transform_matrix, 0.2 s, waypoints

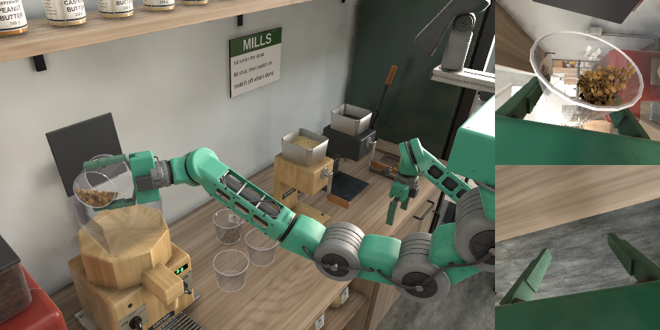R 303 -225 135, 0 0 -100, 0 -100 0, 104. L 701 625 489, 49 87 -2, -18 8 -98, 91. Base. Camera -44 932 988, 58 -63 -52, -74 -68 0
right matrix: 1.000 0.000 0.000 0.303 0.000 -1.000 0.000 -0.225 0.000 0.000 -1.000 0.135; gripper: 0.104
left matrix: 0.854 -0.180 0.488 0.701 -0.482 0.077 0.873 0.625 -0.195 -0.981 -0.021 0.489; gripper: 0.091
base: 0.000 0.000 0.000

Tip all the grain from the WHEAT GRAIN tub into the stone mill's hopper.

right matrix: 1.000 0.000 0.000 0.304 0.000 -1.000 0.000 -0.225 0.000 0.000 -1.000 0.135
left matrix: 0.833 -0.259 0.488 0.708 -0.456 0.176 0.872 0.617 -0.312 -0.950 0.028 0.492; gripper: 0.086
